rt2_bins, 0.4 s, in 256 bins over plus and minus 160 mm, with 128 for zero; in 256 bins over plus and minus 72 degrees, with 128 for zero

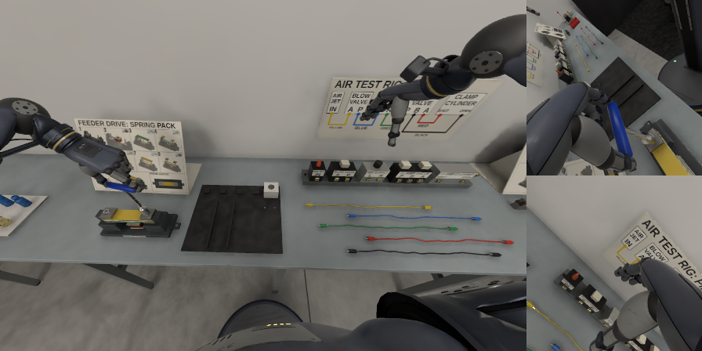R 468 -380 357, 0 0 -100, 100 0 0, 96, tips 15 -12 123, 21 106 124, 4 106 125, -13 107 122, -28 104 102. L 494 320 235, 0 -3 -100, 34 94 -3, 58, tips 15 3 125, 16 -96 126, 7 -45 63, -10 -43 56, -22 -42 51. Base. Camera 128 -13 619, 65 -12 -75, -18 -98 0

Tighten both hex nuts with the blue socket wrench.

0 128 128 128 128 128 128 0 128 128 128 128 128 128 128 128 128 128 128 128 128 128 128 128 128 132 128 128 128 141 128 128 128 128 128 128 128 128 128 128 128 128 128 128 128 128 128 128
